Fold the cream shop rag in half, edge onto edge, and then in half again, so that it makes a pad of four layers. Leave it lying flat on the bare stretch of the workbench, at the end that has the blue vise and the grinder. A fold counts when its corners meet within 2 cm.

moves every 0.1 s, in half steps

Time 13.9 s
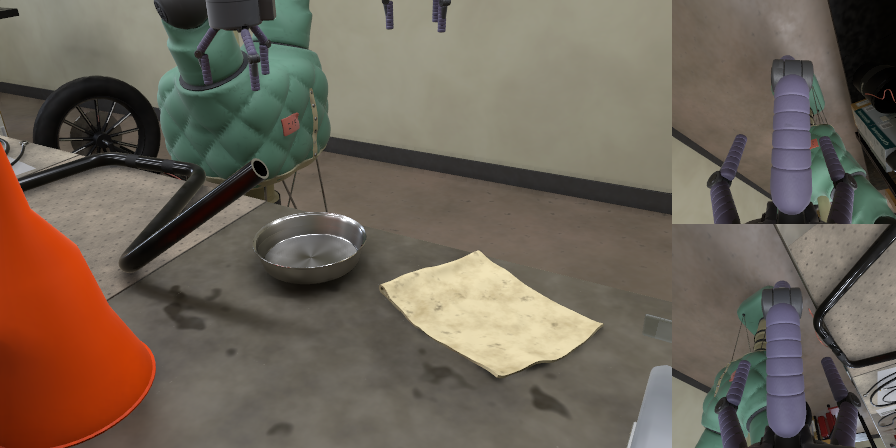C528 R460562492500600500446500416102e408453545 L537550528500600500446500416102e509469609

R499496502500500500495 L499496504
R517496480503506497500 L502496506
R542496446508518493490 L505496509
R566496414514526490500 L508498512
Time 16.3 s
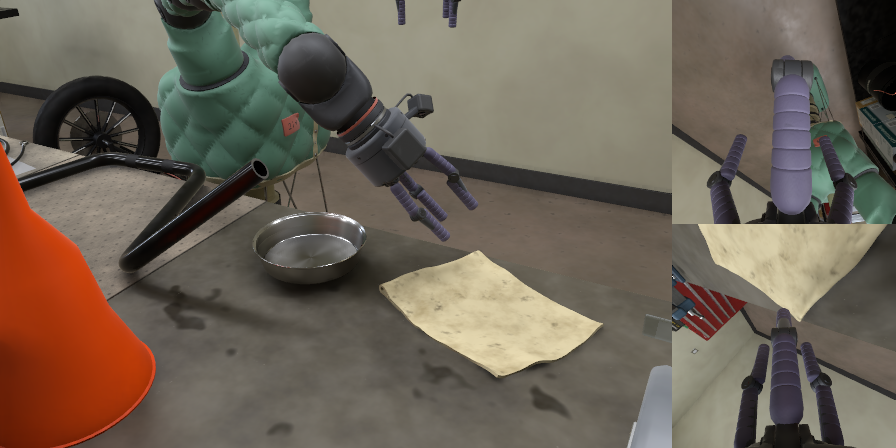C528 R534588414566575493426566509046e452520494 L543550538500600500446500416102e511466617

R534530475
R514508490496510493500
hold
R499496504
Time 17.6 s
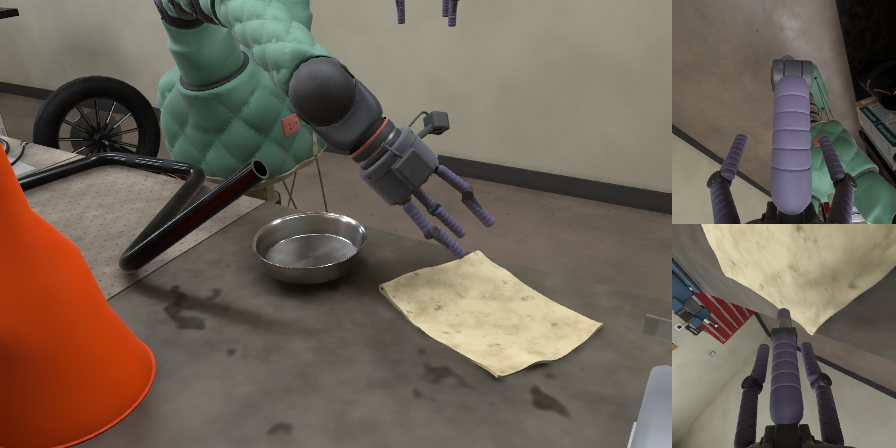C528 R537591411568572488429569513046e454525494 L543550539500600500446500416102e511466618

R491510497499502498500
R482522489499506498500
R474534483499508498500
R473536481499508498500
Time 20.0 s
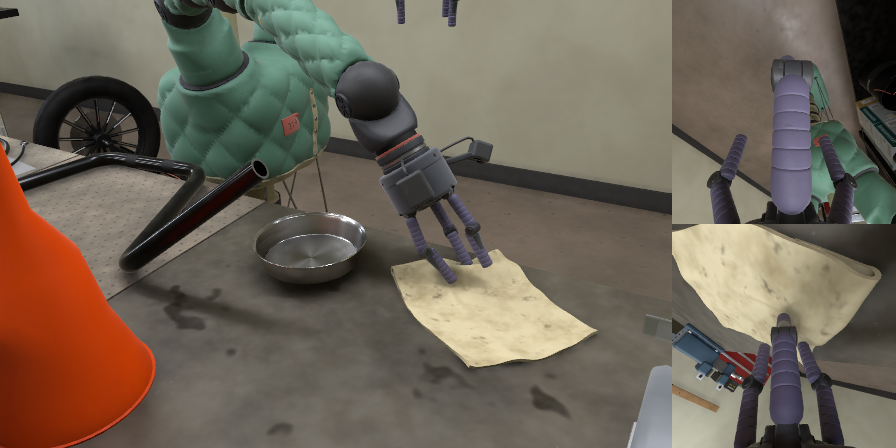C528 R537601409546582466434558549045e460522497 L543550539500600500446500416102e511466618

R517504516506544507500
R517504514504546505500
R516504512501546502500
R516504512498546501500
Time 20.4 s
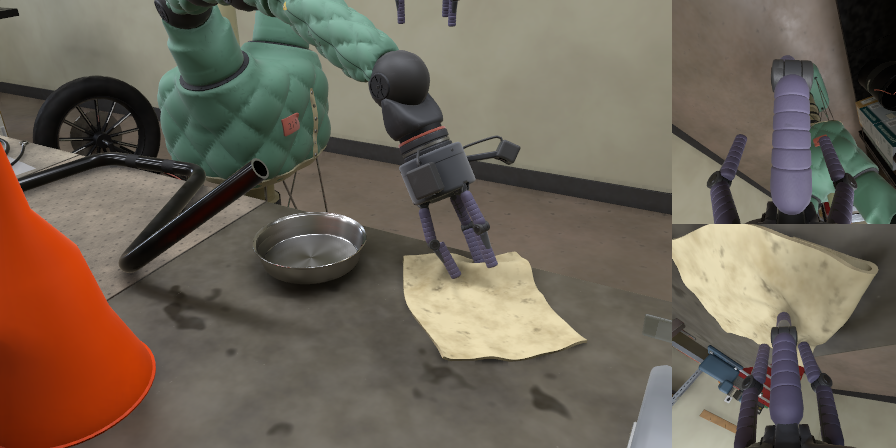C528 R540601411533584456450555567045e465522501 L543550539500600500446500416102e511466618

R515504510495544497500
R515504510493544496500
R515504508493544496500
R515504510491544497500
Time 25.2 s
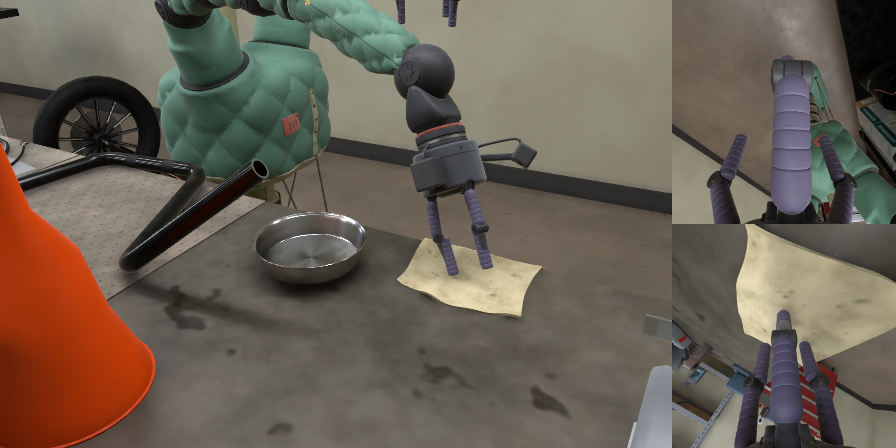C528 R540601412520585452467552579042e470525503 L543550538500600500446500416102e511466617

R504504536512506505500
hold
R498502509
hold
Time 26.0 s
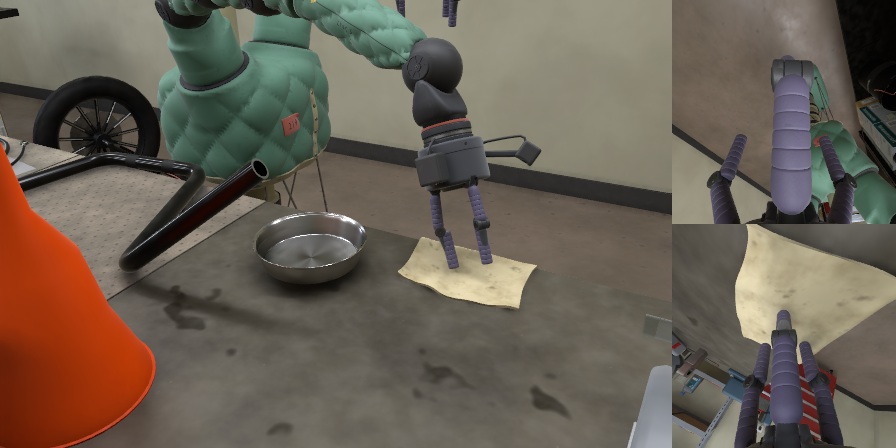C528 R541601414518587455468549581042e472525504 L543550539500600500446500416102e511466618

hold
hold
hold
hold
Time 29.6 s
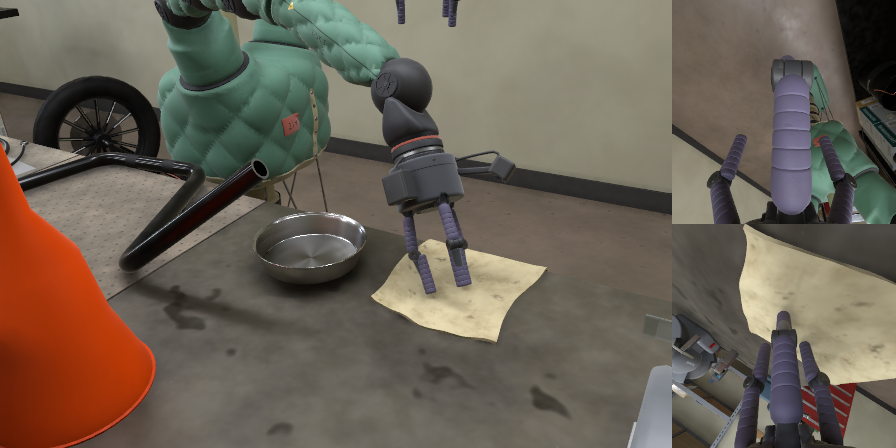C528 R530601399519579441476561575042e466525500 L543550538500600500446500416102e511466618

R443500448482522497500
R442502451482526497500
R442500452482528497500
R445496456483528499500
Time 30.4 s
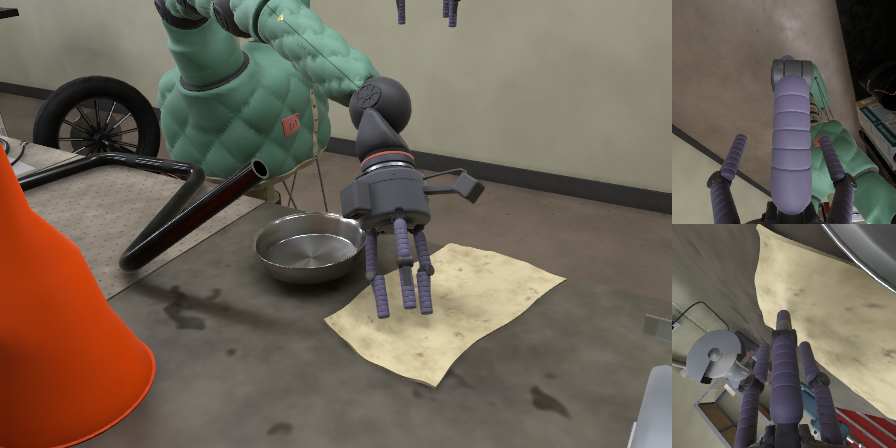C528 R516596384507568427494573568042e463532499 L543550538500600500446500416102e511466618

R446460466498472499503
R433478457498464501500
R434484453498460499500
R449486463498468499500
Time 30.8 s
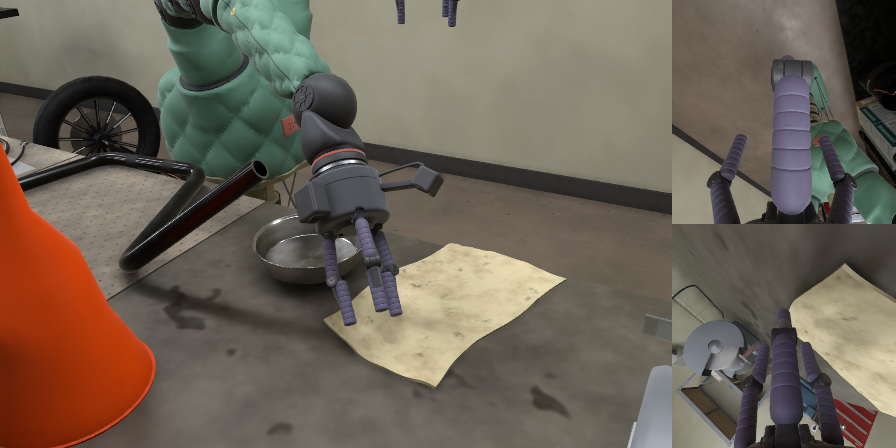C528 R506593377521568429481574565045e454526494 L543550538500600500446500416102e511466618

R469488480
hold
R495494504498498501500
hold
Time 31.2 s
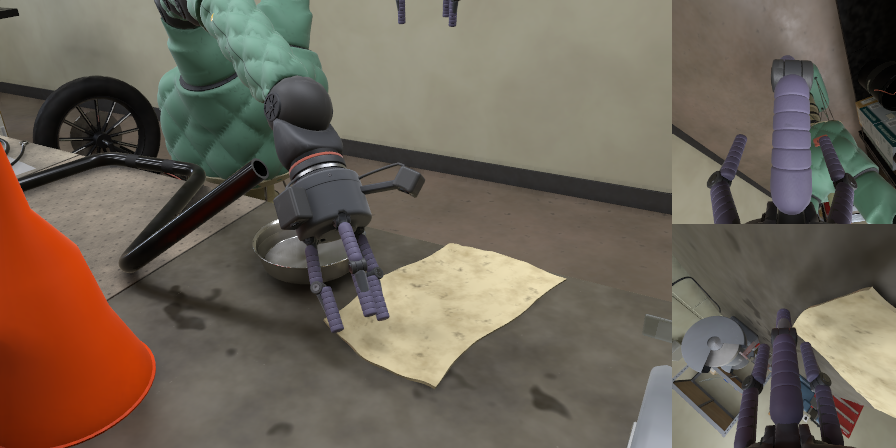C528 R504592374525567430478574563045e450526492 L543550539500600500446500416102e511466618

hold
hold
hold
R500494506
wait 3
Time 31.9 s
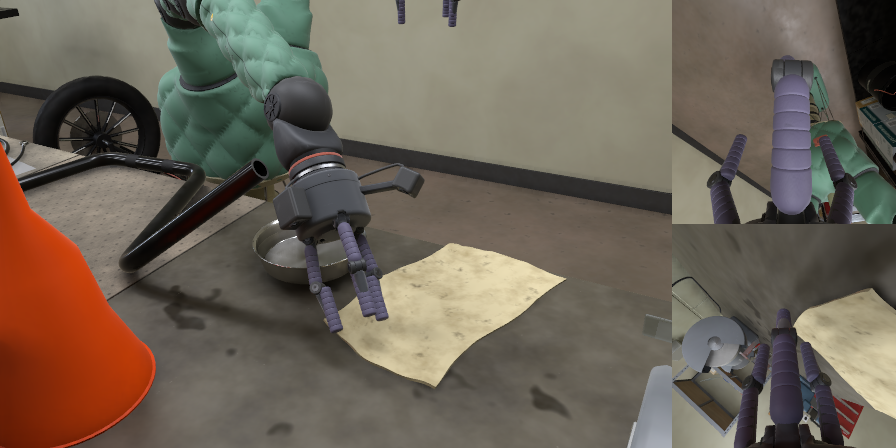C528 R504593374525567430477574563045e450526492 L543550538500600500446500416102e511466618

R504512505
R508530506
R509540508
R506536507
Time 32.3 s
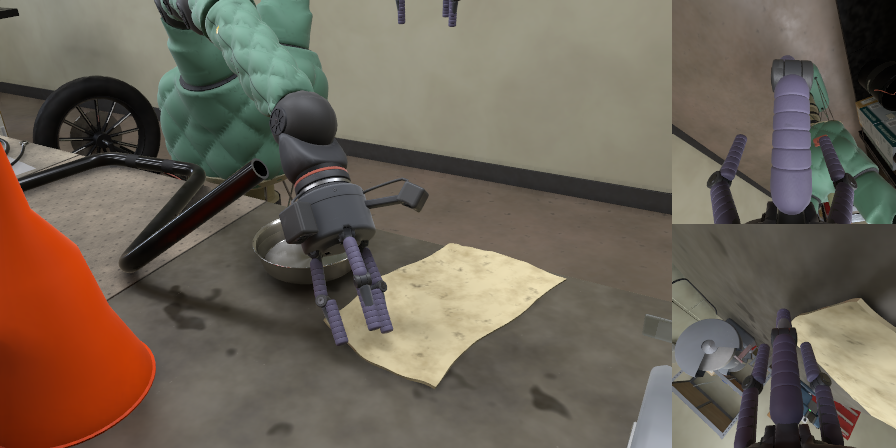C528 R505597375525567430477574563045e451529492 L543550538500600500446500416102e511466618

R504526505
R500518506500500500491
R498510507
R497508509500500500483
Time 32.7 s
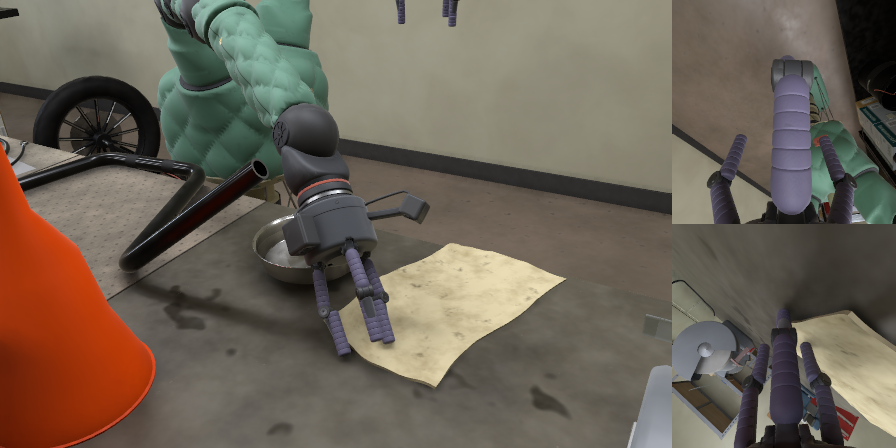C528 R505601375525567430478574563045e452533492 L543550539500600500446500416102e511466618

hold
R497510511501500502474
R499510511
R500506508500500500487
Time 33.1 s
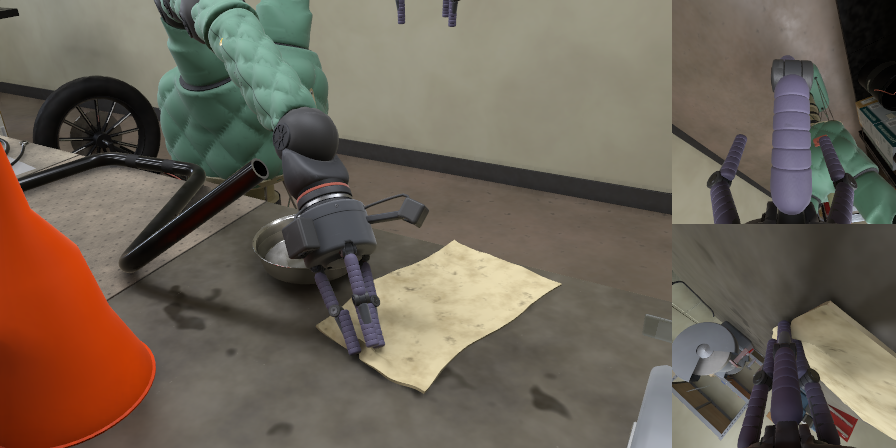C528 R505602375525567430477574563016e451533492 L543550538500600500446500416102e511466618

R499506511
R497504509500500500488
R497506509
R498506507
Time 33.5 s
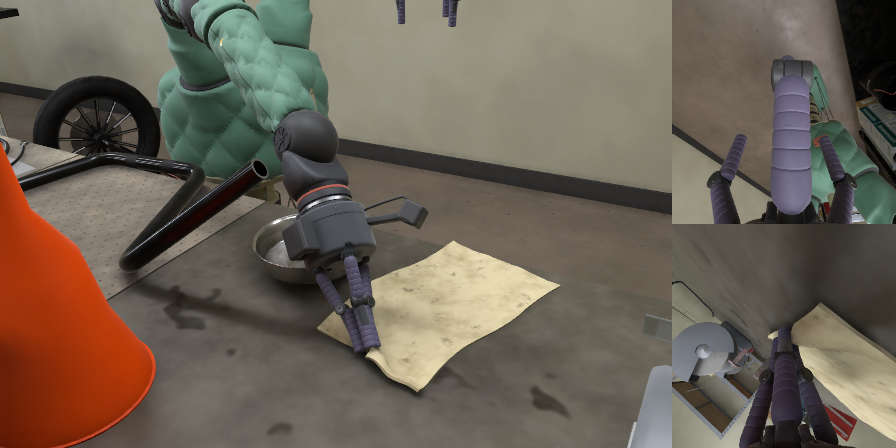C528 R505603376525567430478575563004e451533492 L543550539500600500446500416102e511466618

hold
hold
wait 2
R498506509
hold
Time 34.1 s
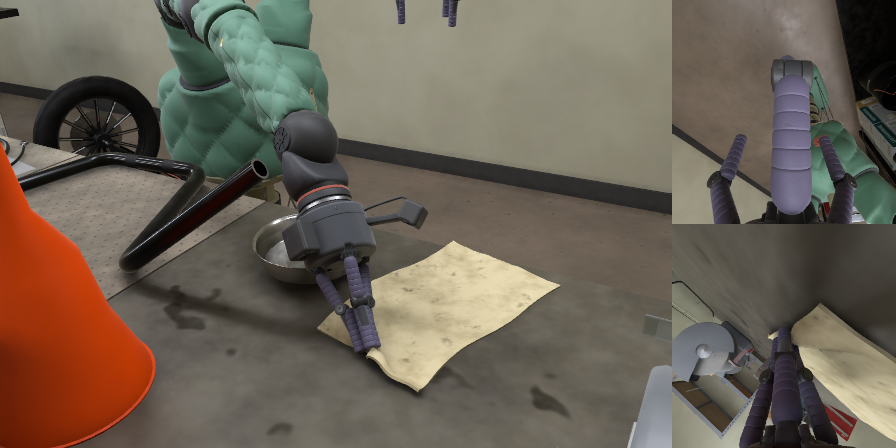C528 R505603376525566430478575563004e451533492 L543550539500600500446500416102e511466618

hold
hold
R501486512502498501500
R507468517
R514448521505496503500
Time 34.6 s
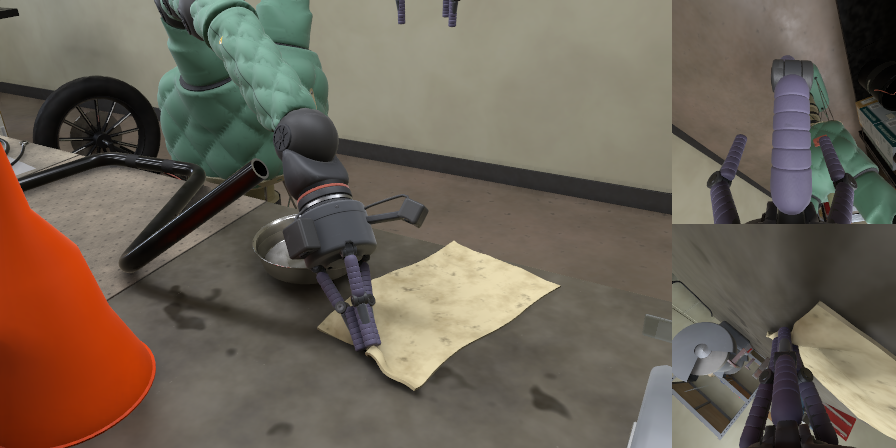C528 R505602376525567430477574563004e451531492 L543550538500600500446500416102e511466618

R521432523505496503500
R533430534507492502500
R544438543509490503500
R557446552512488505500
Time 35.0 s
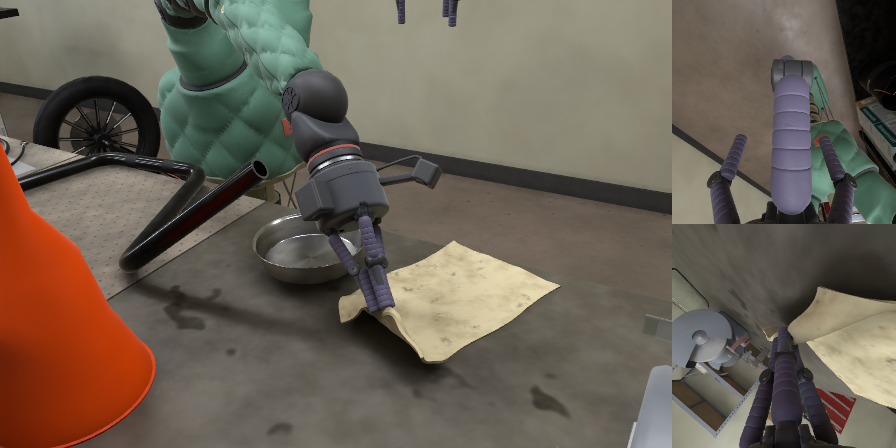C528 R509593380527569433474572564004e452522494 L543550539500600500446500416102e511466618

R563456557514488504500
R566470562514488504500
R567480564512488505500
R569490563512488505500
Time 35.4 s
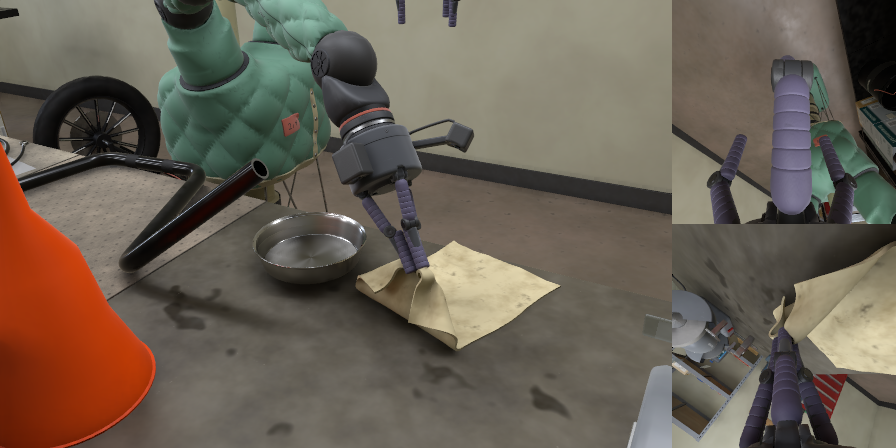C528 R521587390529575441467566568004e456516497 L543550538500600500446500416102e511466618

R569498563510488505500
R569504563510488505500
R569504563510488505500
R569504563511490507500
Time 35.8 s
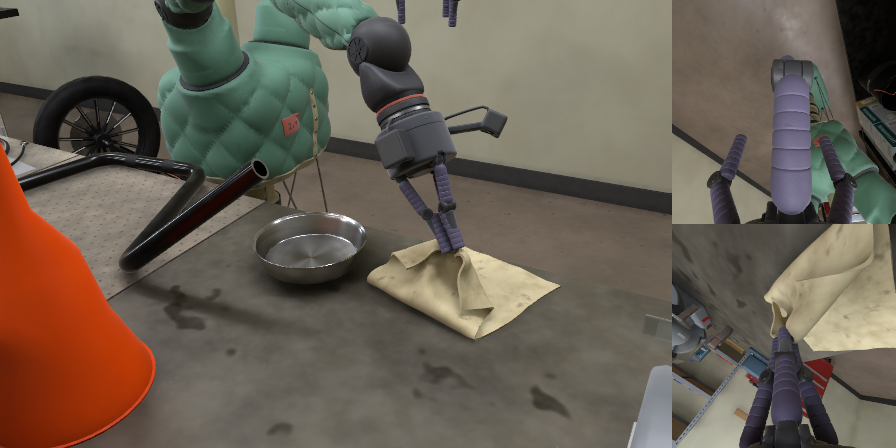C528 R531587399530579447461561569004e461515500 L543550538500600500446500416102e511466618

R566502560510490505500
R544502543
R523500527504496501500
hold
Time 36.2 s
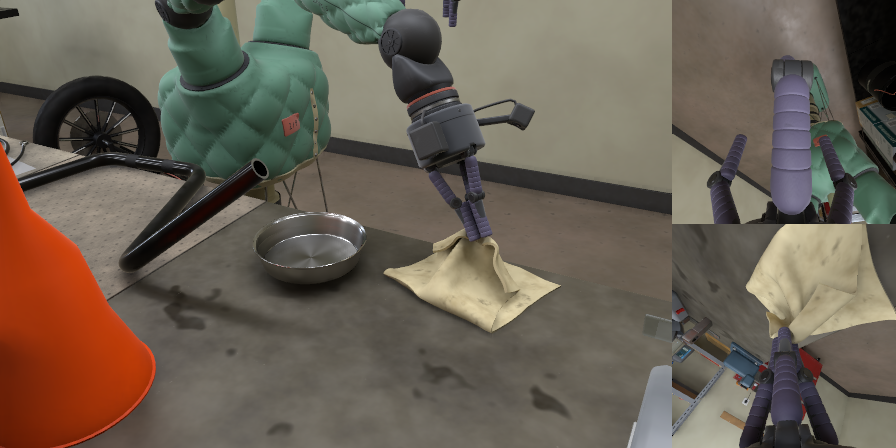C528 R541588408530583452456556570004e466517502 L543550539500600500446500416102e511466618

hold
hold
hold
hold
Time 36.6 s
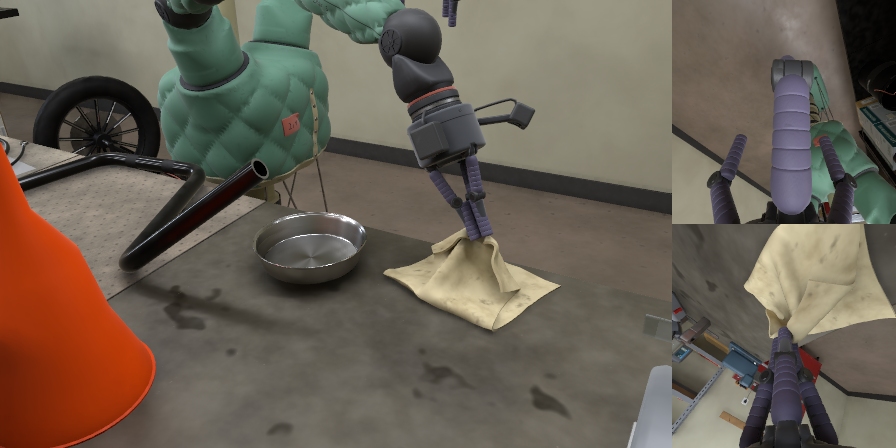C528 R541588408530583453456556570004e466517502 L543550538500600500446500416102e511466618

hold
hold
hold
hold
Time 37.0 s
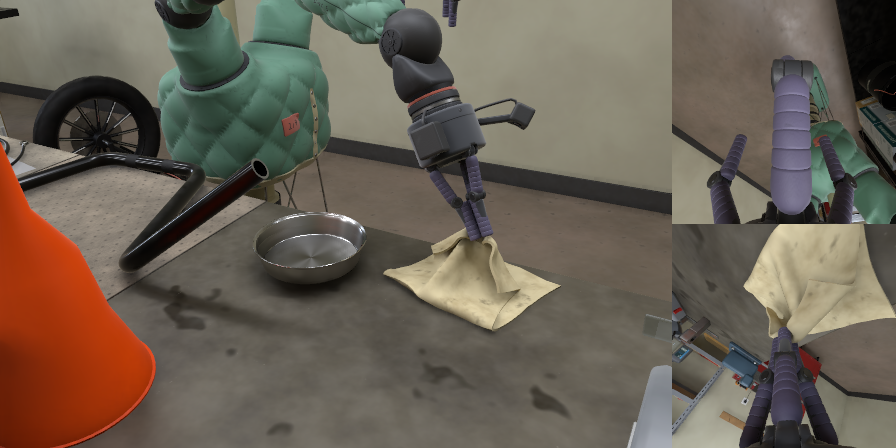C528 R541588408530583453456556570004e466517502 L543550538500600500446500416102e511466618

hold
hold
hold
hold
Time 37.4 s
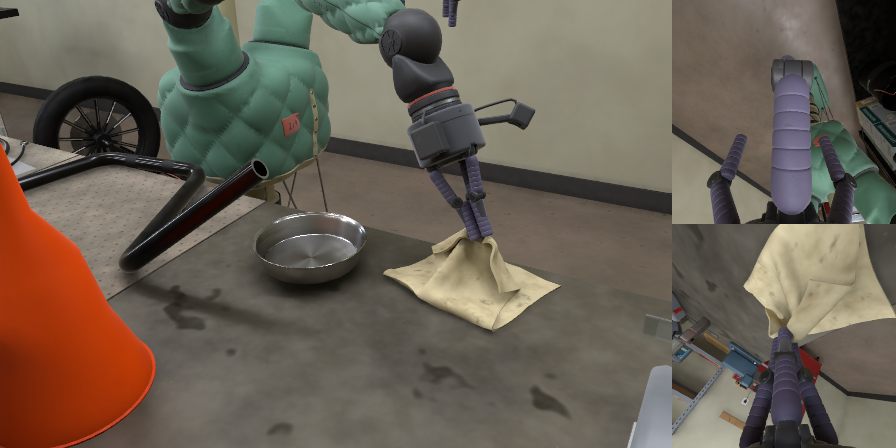C528 R541588408530583453456556570004e466517502 L543550538500600500446500416102e511466618

hold
hold
hold
hold
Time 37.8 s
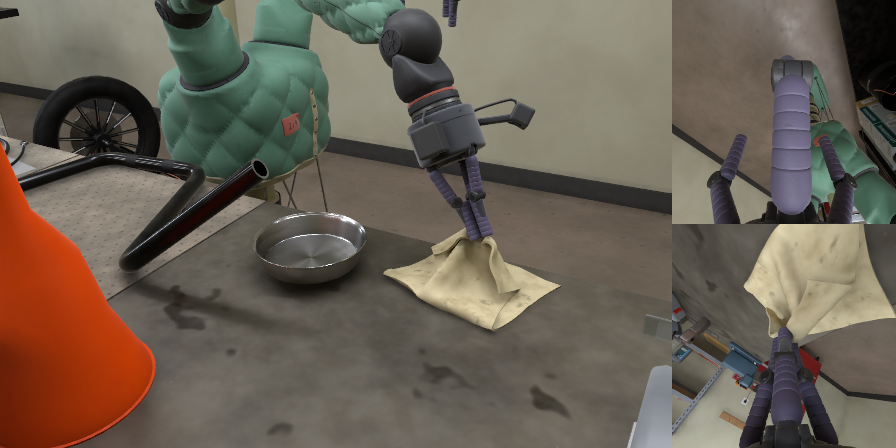C528 R541588408530583453456556570004e466517502 L543550538500600500446500416102e511466618

hold
hold
hold
hold
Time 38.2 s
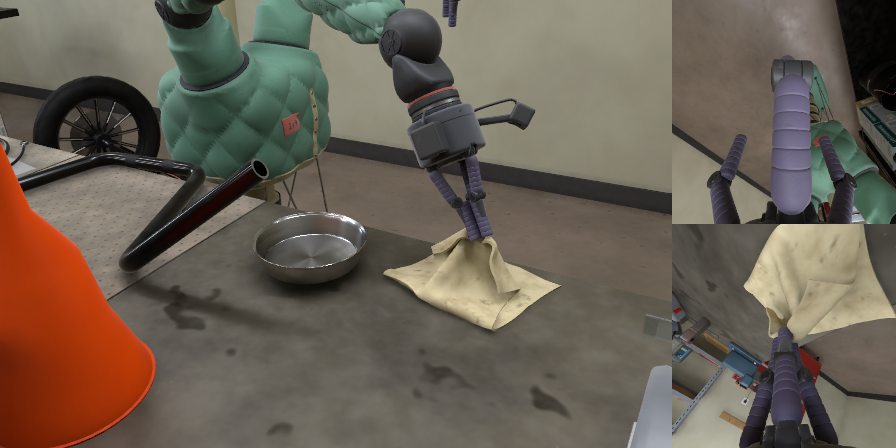C528 R541588408530583453456556570004e466517502 L543550538500600500446500416102e511466618

hold
hold
hold
R502502508
R508508512501500502500
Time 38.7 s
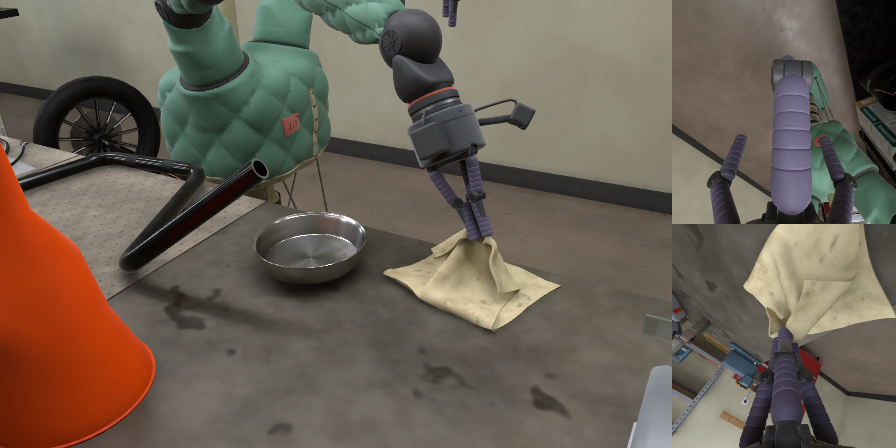C528 R541589408530583453456556570004e466517502 L543550538500600500446500416102e511466618

R511516517
R511516517502500501500
R506510515
R503502510
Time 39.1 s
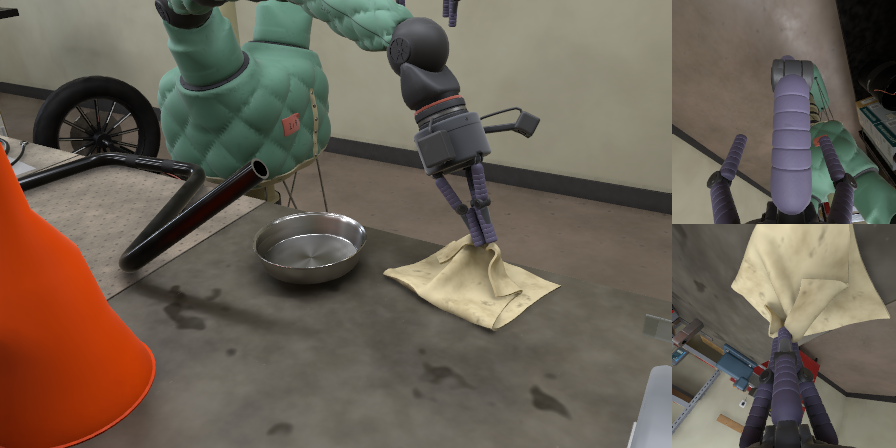C528 R543592410529584454455555571004e468519503 L543550538500600500446500416102e511466618

hold
hold
hold
hold
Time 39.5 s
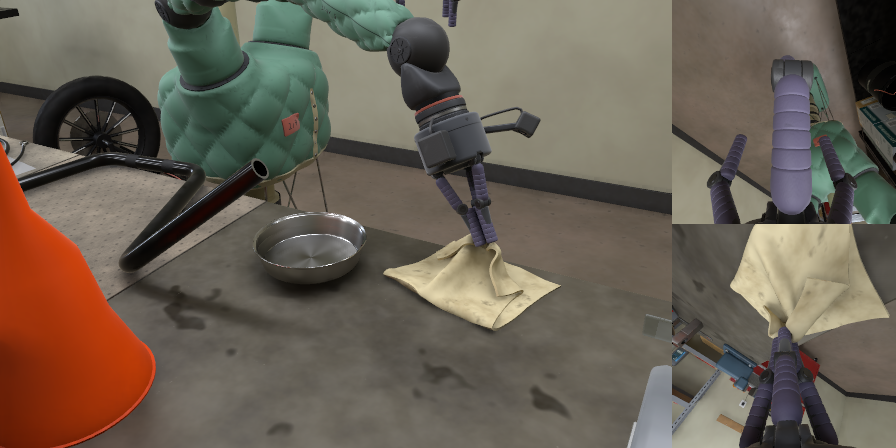C528 R543592411530584454455555571004e468519503 L543550538500600500446500416102e511466618

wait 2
R506498513
R514504519
R517512522
R514520519
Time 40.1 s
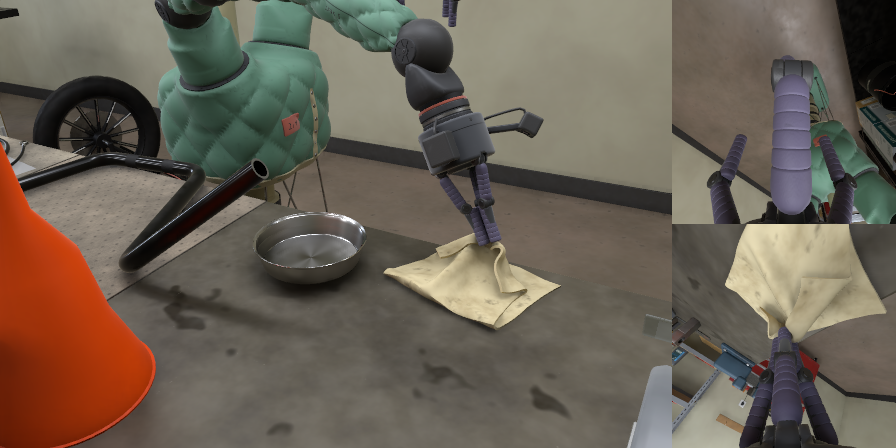C528 R545593412530584454455555571004e469519503 L543550539500600500446500416102e511466618

R508526512
R505528509
R502530508
R502528508500500500515
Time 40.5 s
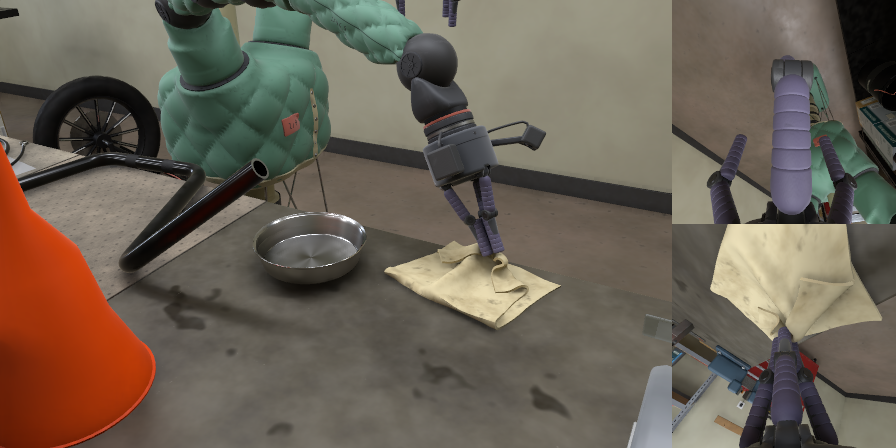C528 R546598414530584454455554571004e470522503 L543550538500600500446500416102e511466618

R501516504
R501500502
hold
hold
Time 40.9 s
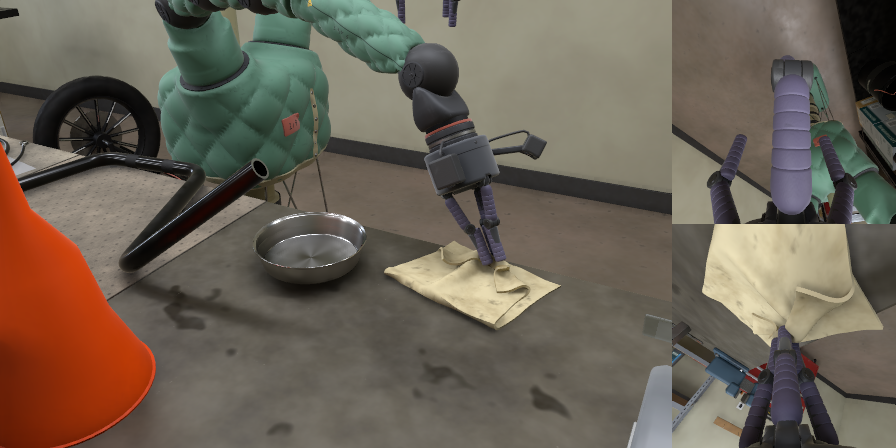C528 R547600414529584454455554571012e471524503 L543550538500600500446500416102e511466618

hold
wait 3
R499496502
hold
R497496503
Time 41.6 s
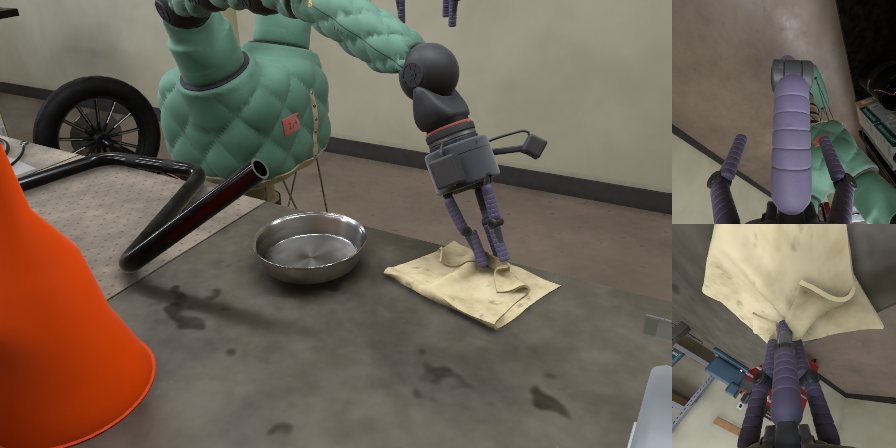C528 R547600414529584454455554571019e471524503 L543550538500600500446500416102e511466618

hold
R497494503
hold
hold
R494468500498496501500
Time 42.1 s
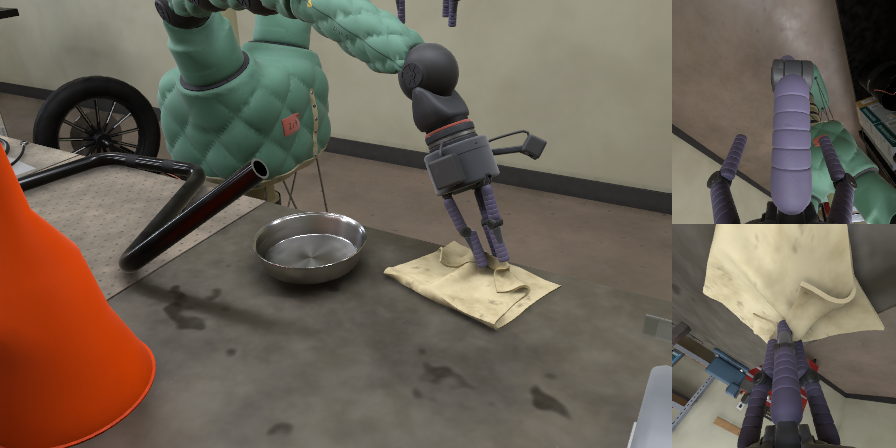C528 R546600413529584454455554571019e471524503 L543550538500600500446500416102e511466618

R488446495496490499497
R476442484492478494500
R464462475489468493496
R454482466488460489500
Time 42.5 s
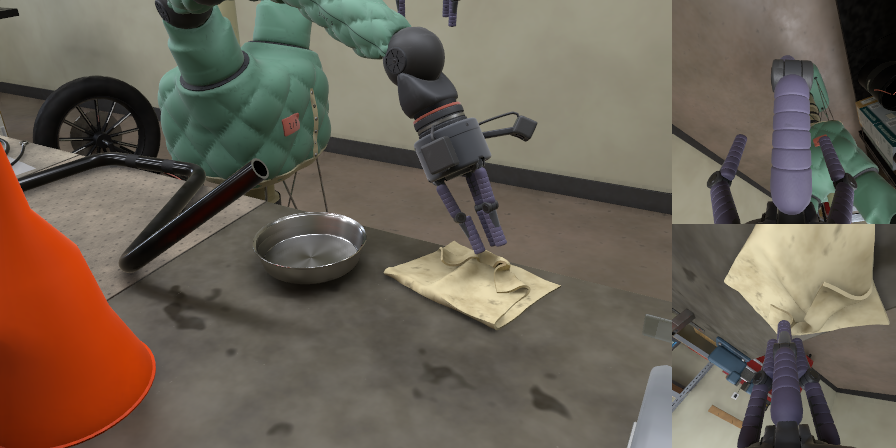C528 R544593411536582455449558564019e466518502 L543550539500600500446500416102e511466618

R451490460488458489500
R450492458488458487500
R453494460488458487500
R456504463487460485500
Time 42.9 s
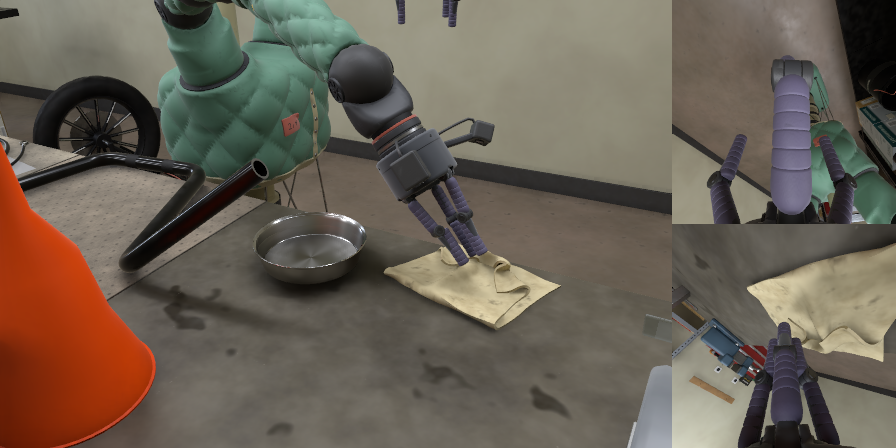C528 R536593403551576460440565547015e457519497 L543550538500600500446500416102e511466618

R461516468490464486500
R473532479493474490497
R485540492
R494538502
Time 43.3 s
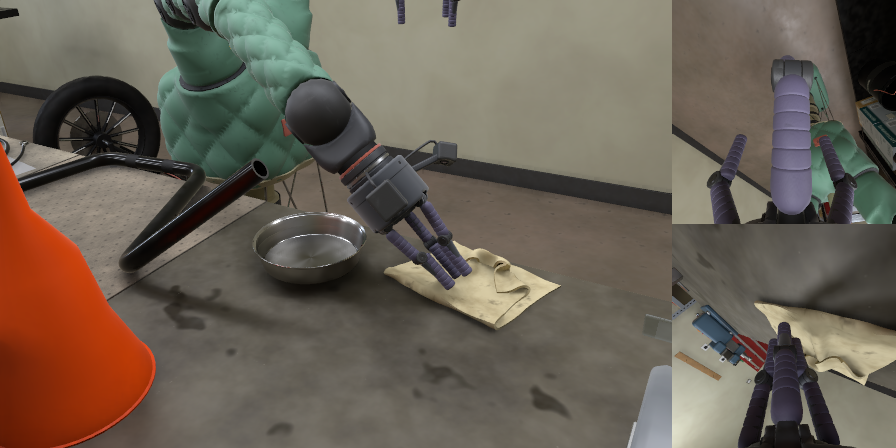C528 R531597398561571466438570535015e453529493 L543550538500600500446500416102e511466618

R500530508
R506518521499496502500
R516510539502492506500
R525504557505488509500
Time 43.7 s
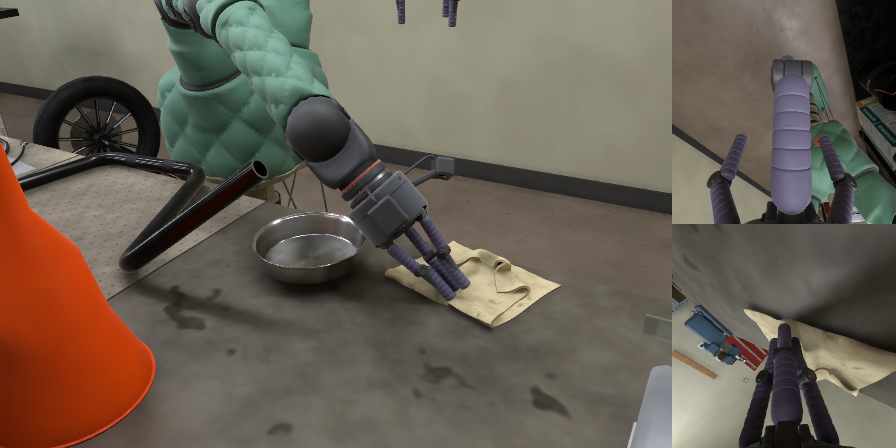C528 R532602400562571468436570533012e453530493 L543550539500600500446500416102e511466618

R531504568506486513500
R532504574508484514500
R532504574508484514500
R533504576508484514500
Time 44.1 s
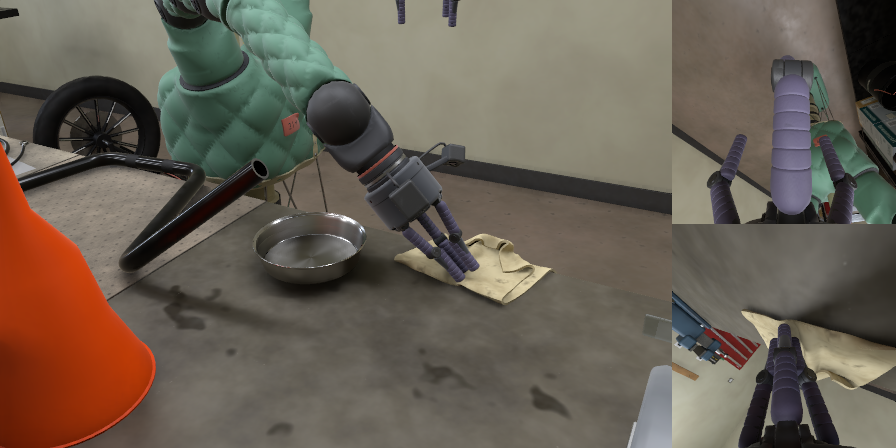C528 R536602409560576474430565530012e456524495 L543550539500600500446500416102e511466618

R532504572506484515500
R523504556
hold
hold
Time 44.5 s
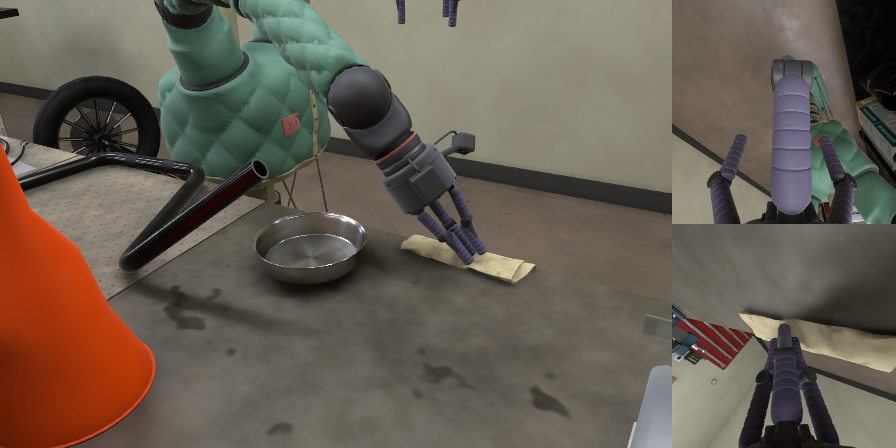C528 R541602419556580480424560526012e458520497 L543550539500600500446500416102e511466618

hold
hold
hold
hold
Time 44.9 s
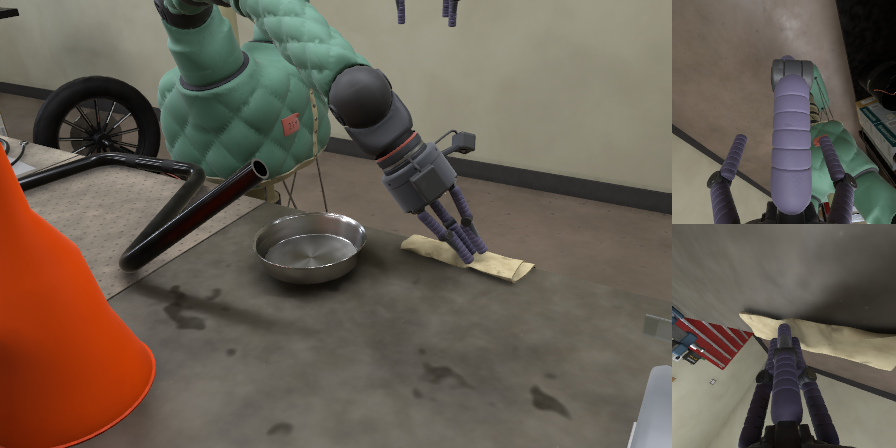C528 R541602420556581481424559526012e458519497 L543550538500600500446500416102e511466618

hold
hold
hold
R486504487501506502500
